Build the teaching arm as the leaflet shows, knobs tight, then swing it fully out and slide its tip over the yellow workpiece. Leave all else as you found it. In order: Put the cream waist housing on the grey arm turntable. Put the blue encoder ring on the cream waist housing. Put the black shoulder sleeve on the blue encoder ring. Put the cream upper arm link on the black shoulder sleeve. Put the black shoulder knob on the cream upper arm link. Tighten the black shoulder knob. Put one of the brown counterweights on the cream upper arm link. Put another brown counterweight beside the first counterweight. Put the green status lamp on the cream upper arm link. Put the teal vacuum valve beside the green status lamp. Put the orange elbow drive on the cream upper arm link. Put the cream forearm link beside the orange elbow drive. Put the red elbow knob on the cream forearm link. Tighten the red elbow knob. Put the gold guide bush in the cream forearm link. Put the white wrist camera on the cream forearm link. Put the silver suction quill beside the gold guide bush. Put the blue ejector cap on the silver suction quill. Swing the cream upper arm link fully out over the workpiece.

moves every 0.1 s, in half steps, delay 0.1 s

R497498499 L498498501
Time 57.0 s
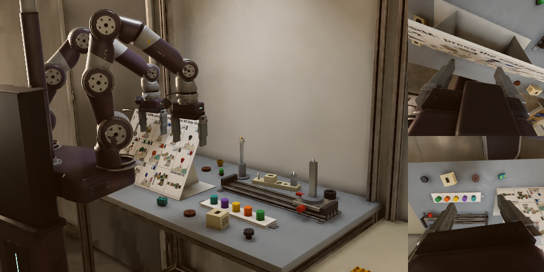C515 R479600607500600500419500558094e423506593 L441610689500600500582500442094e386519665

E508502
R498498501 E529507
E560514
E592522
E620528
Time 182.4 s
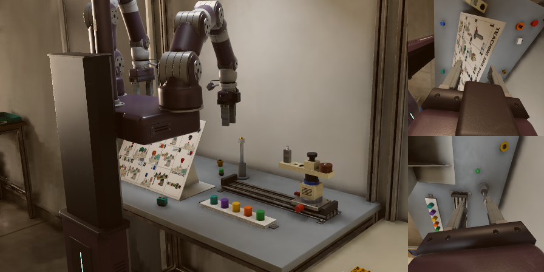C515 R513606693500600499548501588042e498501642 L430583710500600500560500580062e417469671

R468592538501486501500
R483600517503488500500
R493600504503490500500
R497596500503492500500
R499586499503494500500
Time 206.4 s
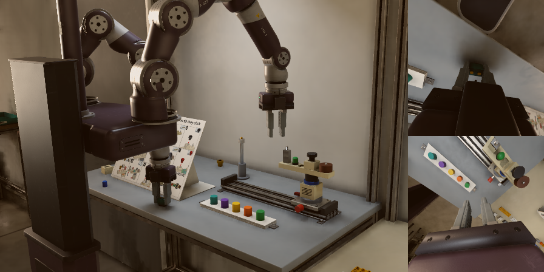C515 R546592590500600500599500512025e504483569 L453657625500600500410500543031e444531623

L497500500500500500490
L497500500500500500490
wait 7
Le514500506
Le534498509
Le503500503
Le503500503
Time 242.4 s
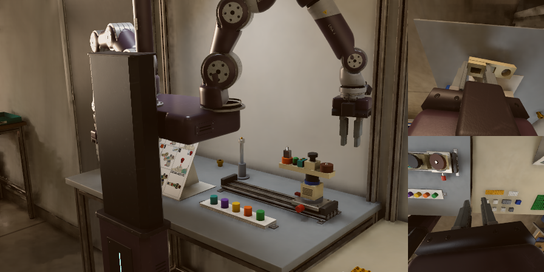C515 R592592559500600500585500447025e550481568 L385645721500600500578500562038e397522703

L499402499
L499394499
L500392500
L499390499
L499390499
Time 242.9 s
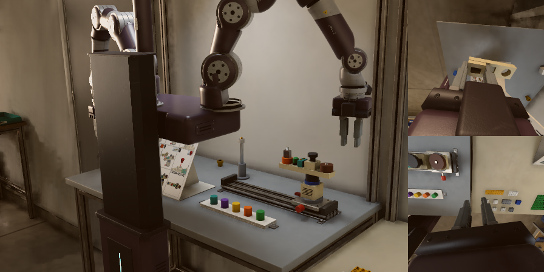C515 R592593559500600500585500447025e550481568 L385617721500600500578500562038e402500696

L503392497
L511394494
L527400488
L548408478
L570428468
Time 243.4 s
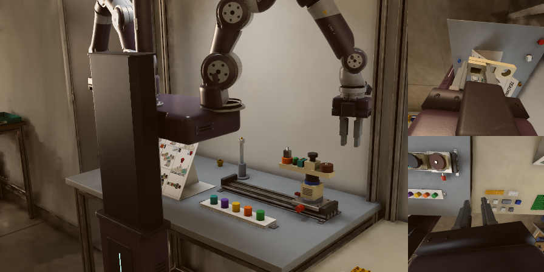C515 R592593559500600500585500447025e550481568 L389588719499600500578500563038e412479683

L585454458500500497500
L597474456
L602488459
L601496460
L599502459
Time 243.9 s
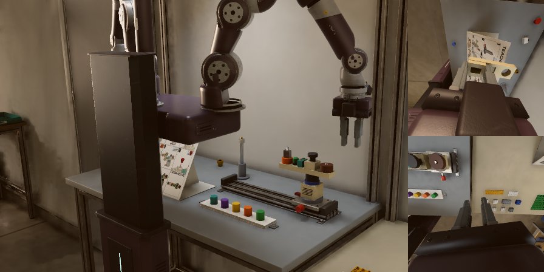C515 R593593559500600500585500447025e550481568 L414579708499600501578500563038e428468668

L601506457500508497500
L602504456500522497500
L602502456499536496500
L601500457499552496500
L602498459497564497500
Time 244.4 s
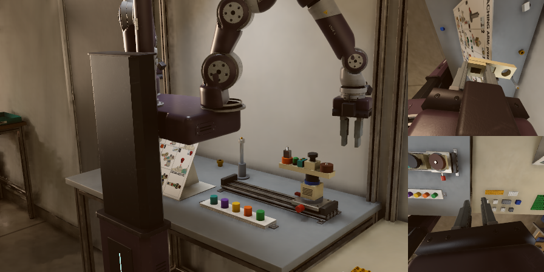C515 R593593559500600500585500447025e550481568 L442580696499600501589501545038e438465659

L601496460497574497500
L599496459499580496500
L597498456499586496500
L595498451497592497500
L597498447497596497500
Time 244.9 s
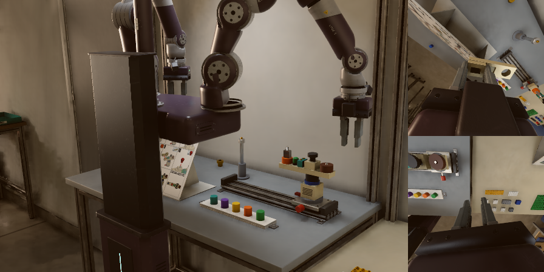C515 R593593559500600500585500447025e550481568 L469580685498600501596502472038e445465654

L595498446496600496500
L592500446496604496500
L588502444497604497500
L584502440499604499500
L581500437497604497500
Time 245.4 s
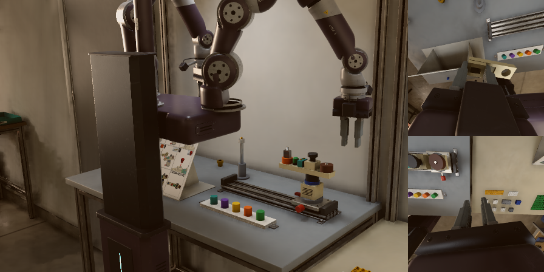C515 R593593559500600500585500447025e550481568 L495580670499600502531502405038e456466652

L581498434496604499500
L580498433497604500500
L580500436499604499500
L583498436497604497500
L587494434497604497500
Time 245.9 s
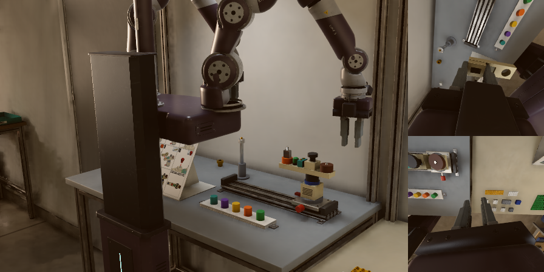C515 R593593559500600500585500447025e550481568 L517580652499600502437501422038e470470647

L588494430499602499500
L587496429499598499500
L584500429499594499500
L584504429499588499500
L581514434499582499500
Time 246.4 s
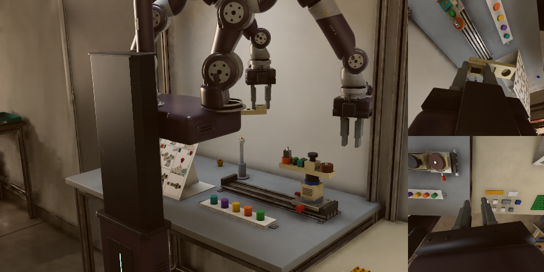C515 R593593559500600500585500447025e550481568 L541580633499600501400499504038e486478639

L578528440497574497500
L564544451497564497500
L544560468499554499500
L526564480499540499500
L511560489499526499500
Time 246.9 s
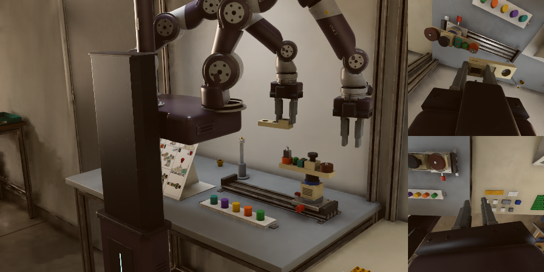C515 R593593559500600500585500447025e550481568 L559591621499600501420499561038e501494631

L501548493500516497500
L496532493500508497500
L494518494
hold
hold
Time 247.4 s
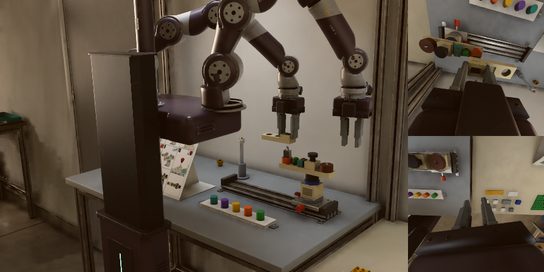C515 R593593559500600500585500447025e550481568 L560601619500600500427500568038e505501630

hold
L496506499
L494514497
L494518497
L494518497
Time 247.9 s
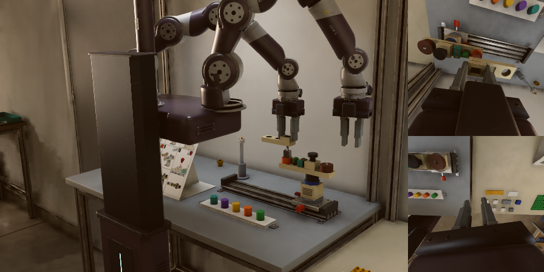C515 R593593559500600500585500447025e550481568 L560604618500600500427500568038e506503629

L496518499
L496516501
L496516501
L497514500
hold
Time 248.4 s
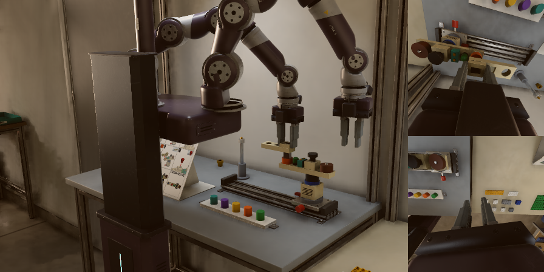C515 R593593559500600500585500447025e550481568 L559609618500600500427500568038e507506629

hold
hold
L497510500
L497520500
L497520500
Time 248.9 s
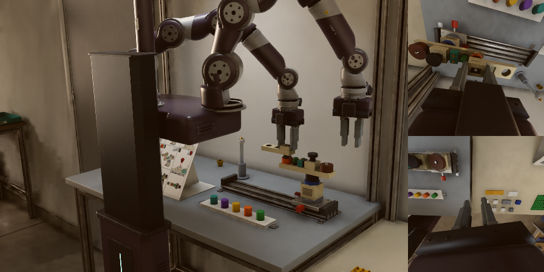C515 R593593559500600500585500447025e550481568 L559611618500600500427500568038e508507629

L497514500500500500514
L496506501500500500511
hold
hold
L496494501
